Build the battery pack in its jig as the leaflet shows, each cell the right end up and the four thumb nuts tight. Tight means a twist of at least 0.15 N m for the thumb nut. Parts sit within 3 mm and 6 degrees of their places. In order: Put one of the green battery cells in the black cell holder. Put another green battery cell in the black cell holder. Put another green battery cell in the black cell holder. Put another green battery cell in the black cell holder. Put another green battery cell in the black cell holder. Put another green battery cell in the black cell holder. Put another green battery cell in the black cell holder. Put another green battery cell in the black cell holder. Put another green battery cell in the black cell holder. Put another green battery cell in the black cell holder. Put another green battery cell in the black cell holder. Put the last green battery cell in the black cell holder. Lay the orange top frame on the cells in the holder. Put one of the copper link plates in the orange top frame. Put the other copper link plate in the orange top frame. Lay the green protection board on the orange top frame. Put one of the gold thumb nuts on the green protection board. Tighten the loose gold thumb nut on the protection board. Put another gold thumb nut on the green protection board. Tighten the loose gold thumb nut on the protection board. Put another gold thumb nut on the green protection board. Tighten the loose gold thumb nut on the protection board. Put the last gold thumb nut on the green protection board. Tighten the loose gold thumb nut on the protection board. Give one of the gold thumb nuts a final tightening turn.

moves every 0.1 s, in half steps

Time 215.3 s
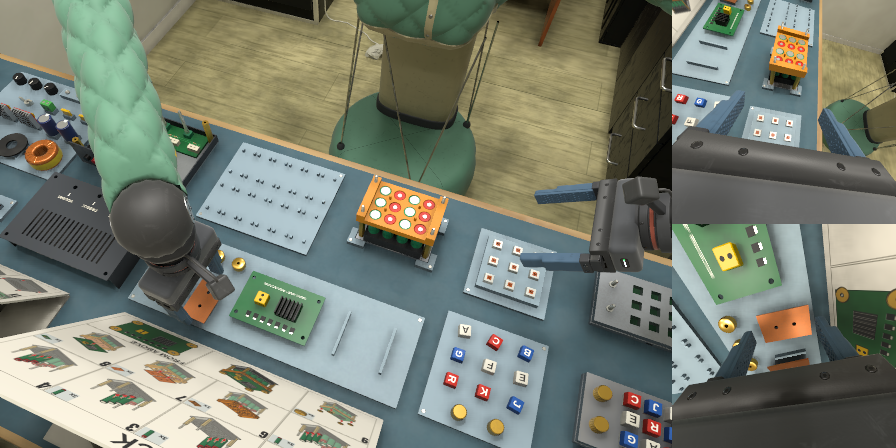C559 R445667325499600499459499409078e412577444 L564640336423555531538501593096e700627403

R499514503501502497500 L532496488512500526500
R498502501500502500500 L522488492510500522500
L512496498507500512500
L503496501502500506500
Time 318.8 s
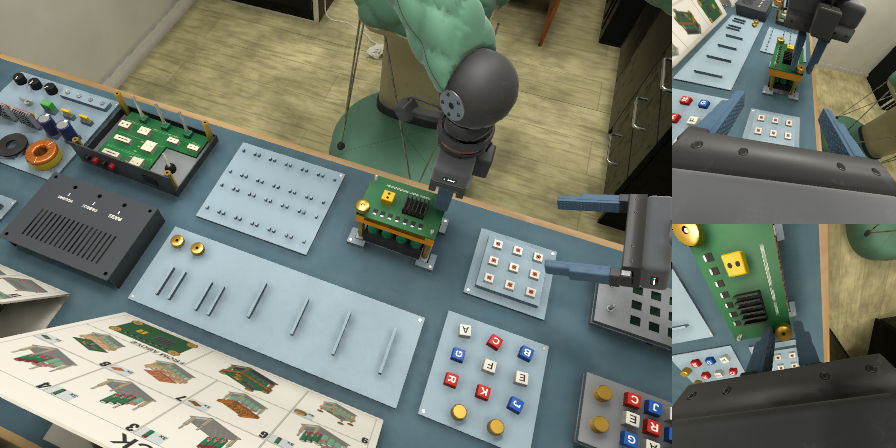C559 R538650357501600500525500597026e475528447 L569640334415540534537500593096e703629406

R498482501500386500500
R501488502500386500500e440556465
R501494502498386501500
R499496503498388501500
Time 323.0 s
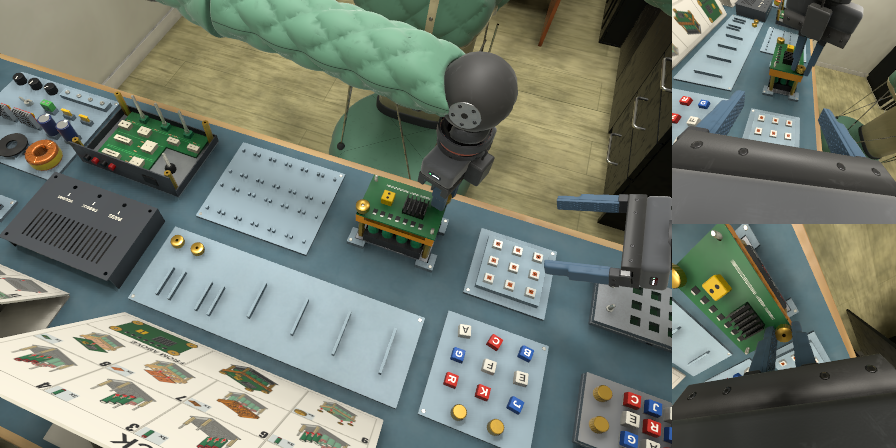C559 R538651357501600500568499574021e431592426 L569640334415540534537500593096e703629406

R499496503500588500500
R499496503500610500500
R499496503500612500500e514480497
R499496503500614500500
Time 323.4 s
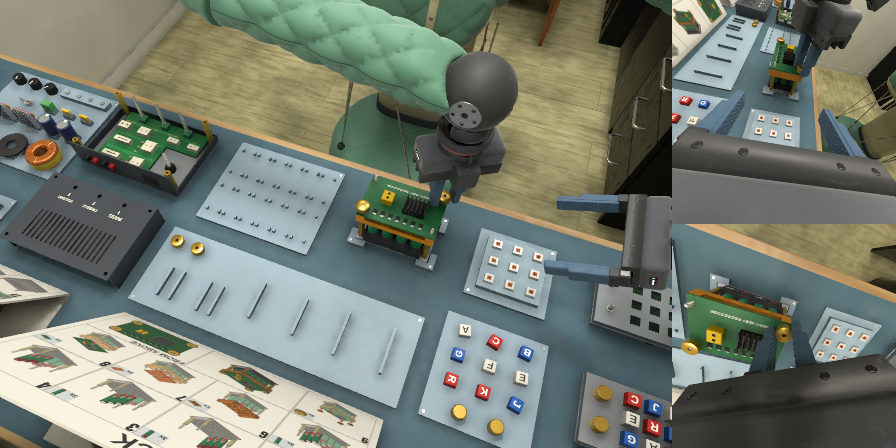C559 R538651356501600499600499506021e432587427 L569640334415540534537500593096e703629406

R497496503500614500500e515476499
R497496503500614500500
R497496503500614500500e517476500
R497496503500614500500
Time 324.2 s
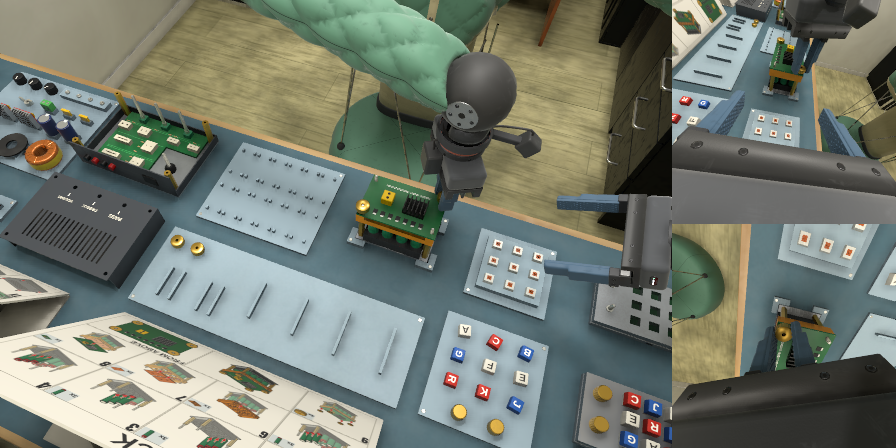C559 R537651357500600499499499400020e436574430 L569640334415540534537500593096e703629406

R499496503500612500500
R499496503500614500500
R499496503500614500500e533466503
R501496502500614500500
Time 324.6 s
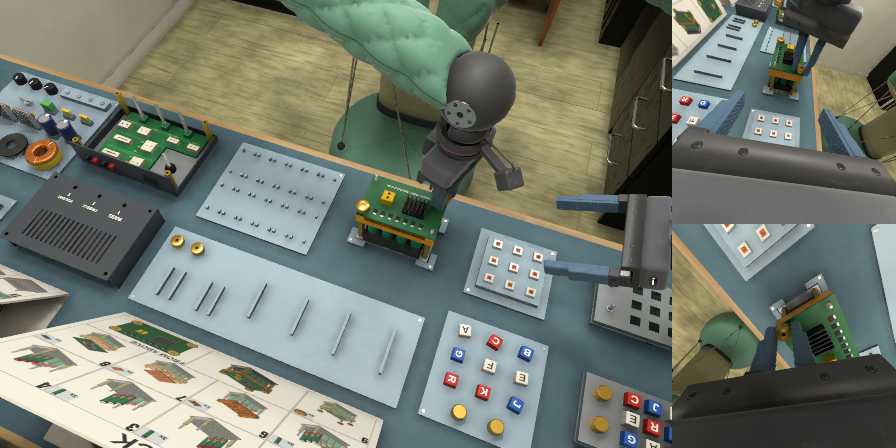C559 R537651357500600500426500433020e440565433 L569640334415540534537500593096e703629406

R501496502501614502500
R499496503501614502500e539462502
R499496503500614500500
R499496503500614500500e544460505
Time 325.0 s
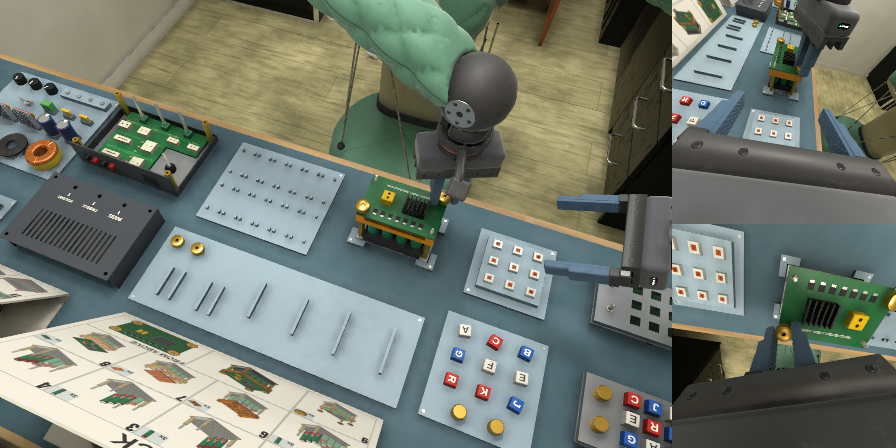C559 R538651358500600501400500508020e446555435 L569640334415540534537500593096e703629406

R498496501500614500500
R498496501500614500500
R496496501500612500500e557460509
R496496501501610502500
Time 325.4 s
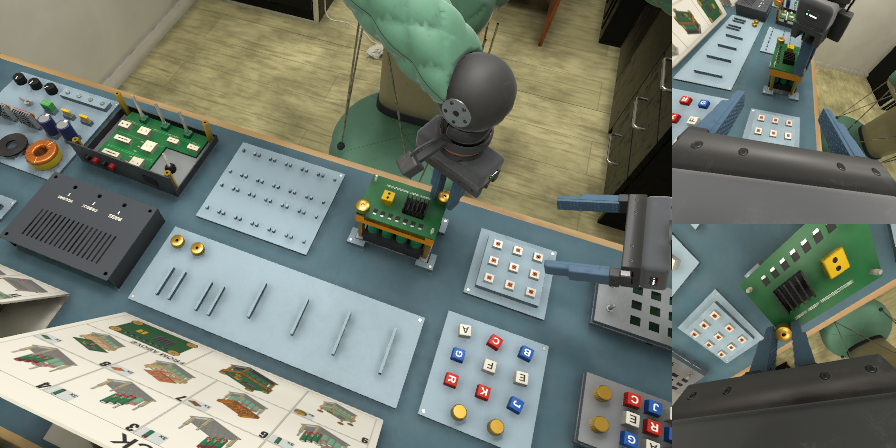C559 R538651357502600501438500579020e455544439 L569640334415540534537500593096e703629406

R496496501501612502500
R496496501501612502500
R497496503501616502500
R497496503501612502500
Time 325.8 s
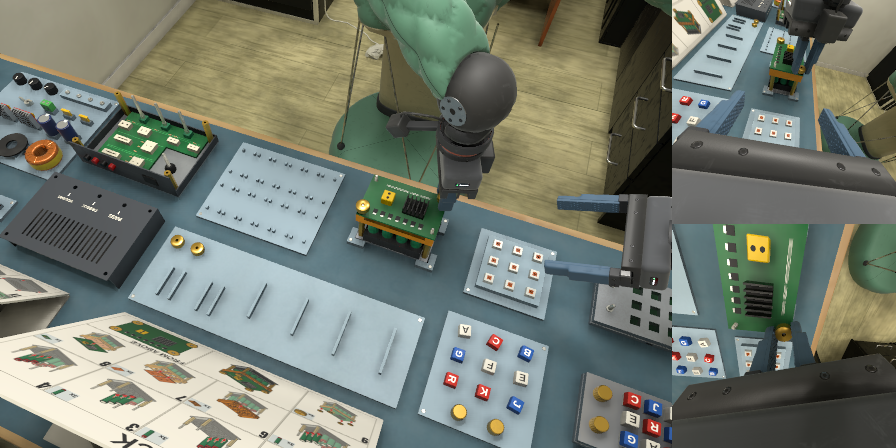C559 R538651357502600500515499599020e467534444 L569640334415540534537500593096e703629406

R497494503501604502500
R497494503501566502500
R497494503501526502500
hold
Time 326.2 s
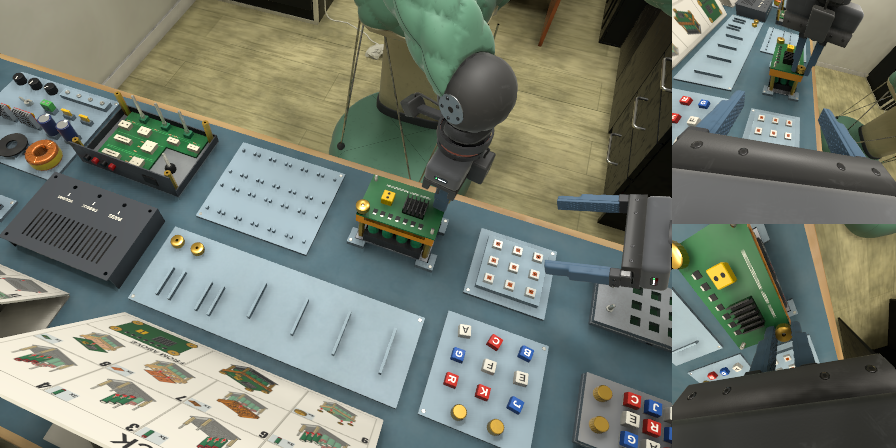C559 R538651357502600500553499585020e477528447 L569640334415540534537500593096e703629406

hold
R497494503498500501515
R497496503498500501506
hold
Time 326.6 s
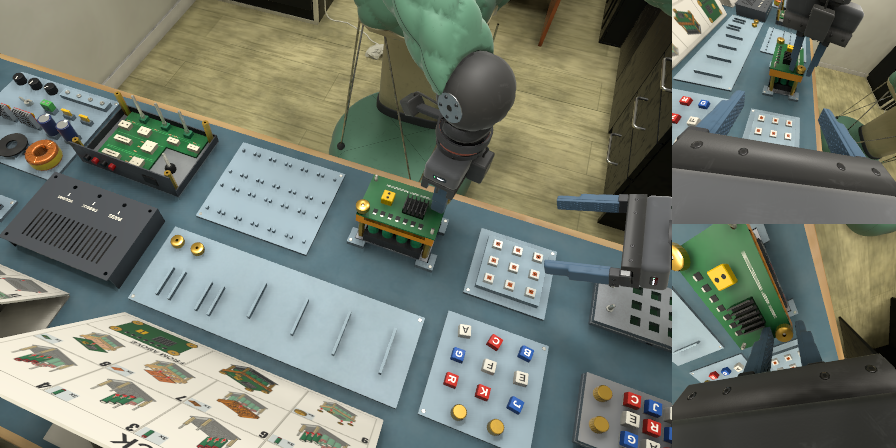C559 R538651357502600499553500585035e477528447 L569640334415540534537500593096e703629406

R499496503501498502500
hold
hold
hold
hold
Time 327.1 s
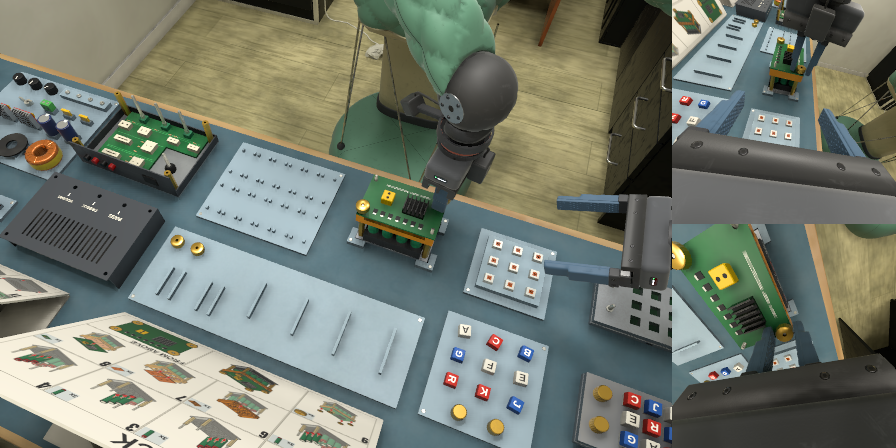C559 R538651357501600500553500585026e477528447 L569640334415540534537500593096e703629406

R497490503500454500500
R497484503500408500500
R496482501500390500500
R498482501500390500500
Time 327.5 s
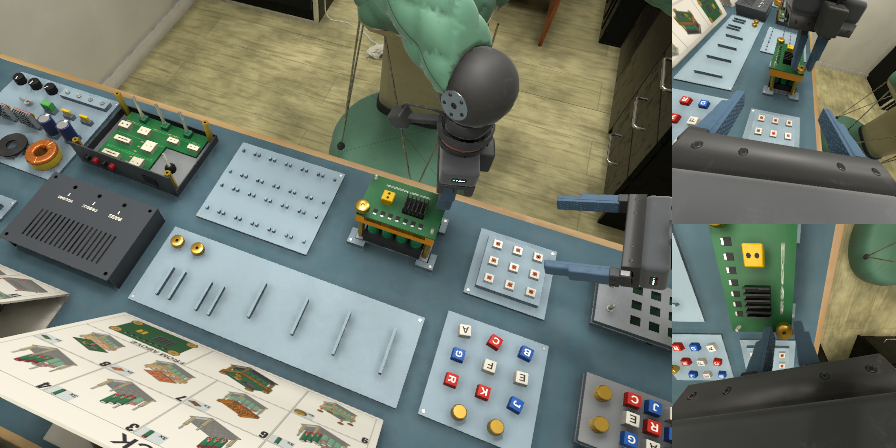C559 R538649357501600500504499600026e467533445 L569640334415540534537500593096e703629406

R501486502500386500500
R500492504500384500500
R500496504499386498500e453562466
R499496503499388498500
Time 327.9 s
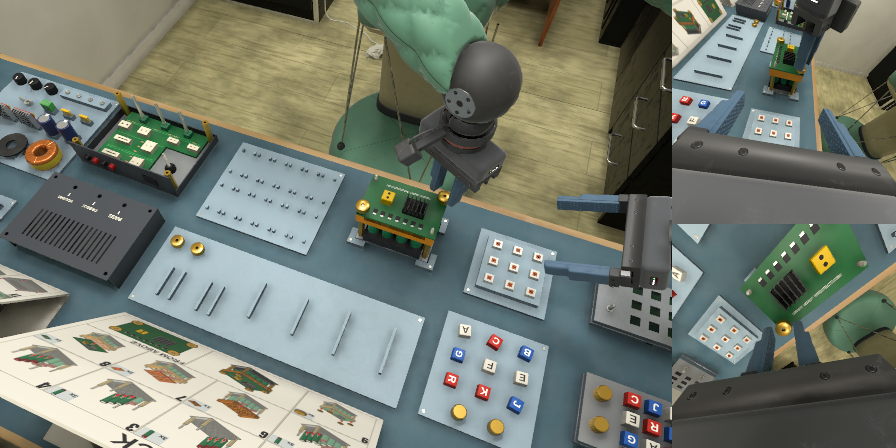C559 R538648357500600501430500571026e454543440 L569640334415540534537500593096e703629406

R499496503498386501500
R499500503498388501500
R499498503500388500500
R499498503500386500500e475564473
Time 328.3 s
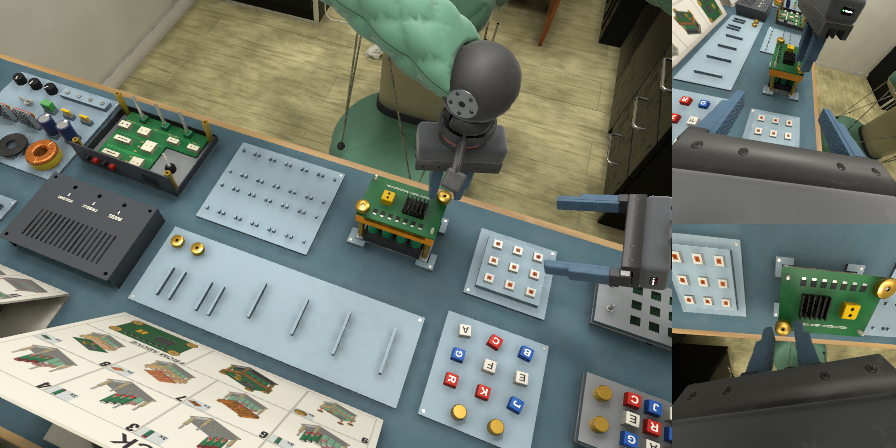C559 R537648357500600501400500496026e445554436 L569640334415540534537500593096e703629406

R499498503500388500500
R501498504500386500500
R501498502499388498500e485556476
R499498503499388498500
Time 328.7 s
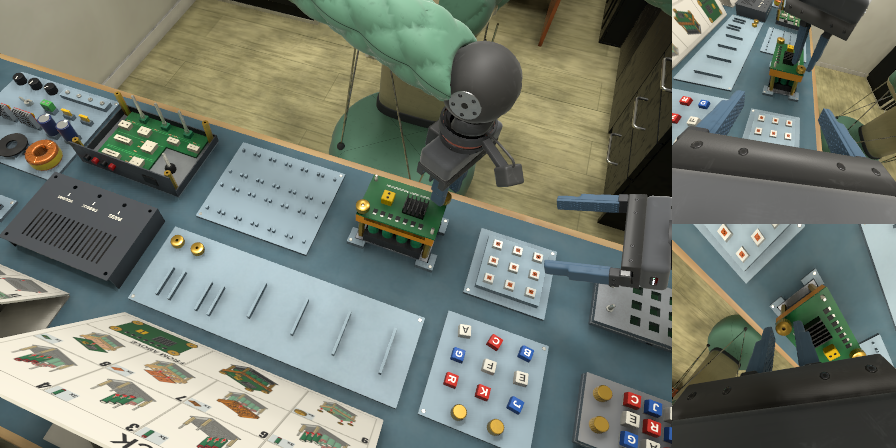C559 R537648357500600500434500425026e439564433 L569640334415540534537500593096e703629406

R499496503498388501500
R499498503498384501500
R499496503500386500500e495550481
R499498503500388500500
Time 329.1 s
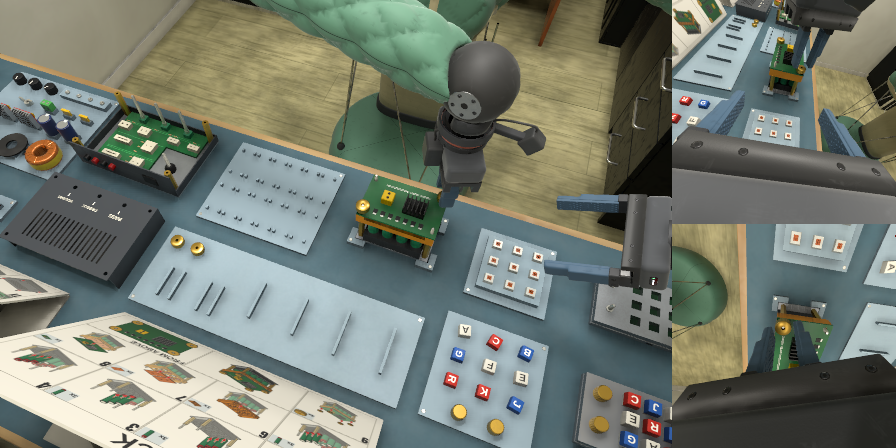C559 R537648357500600499509499400026e435573431 L569640334415540534537500593096e703629406

R501496504500386500500
R501498504500386500500e500546483
R499498503500388500500
R499496503498384501500
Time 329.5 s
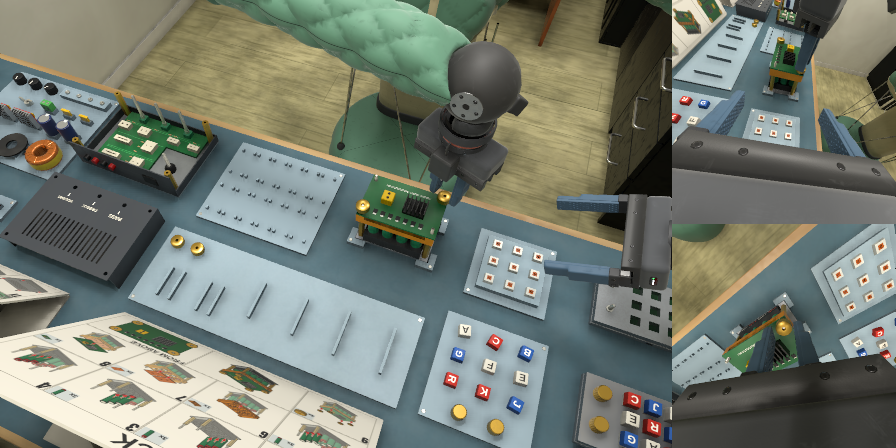C559 R537648357500600499579499439026e433580429 L569640334415540534537500593096e703629406

R499496503498386501500e501540487
R499498503500386500500
R500498504500388500500
R499498503500386500500e506536487
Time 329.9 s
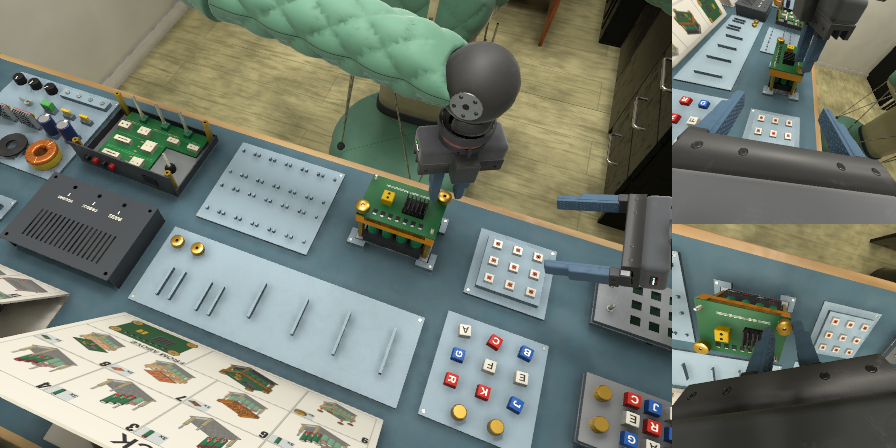C559 R538648356501600499598499517026e432588427 L569640334415540534537500593096e703629406

R499496503498388501500
R501498502498394501500
R501504502500434500500
R499512503500474500500
